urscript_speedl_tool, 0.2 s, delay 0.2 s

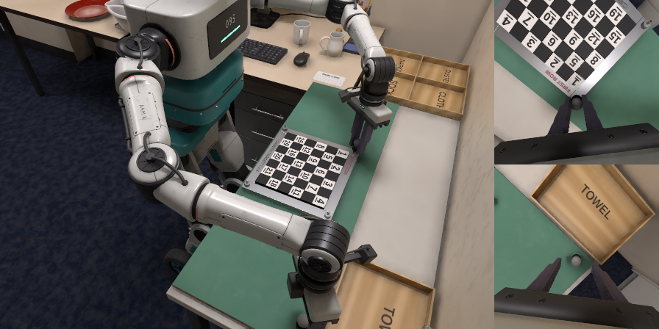R 112 714 272, 0 100 0, 14 0 -99, 76. L 330 732 783, 0 100 0, -39 0 92, 26. Base. Camera 788, 0 72 69, 100 1 0

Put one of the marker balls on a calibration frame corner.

speedl(in_tool([0.000, 0.000, 0.000, 0.00, 0.00, 0.00]), a=5) # right
rq_move(104) # right
speedl(in_tool([0.000, 0.000, 0.000, 0.00, 0.00, 1.33]), a=5) # left
rq_move(212) # left
set_base([0.000, 0.000, 0.00])
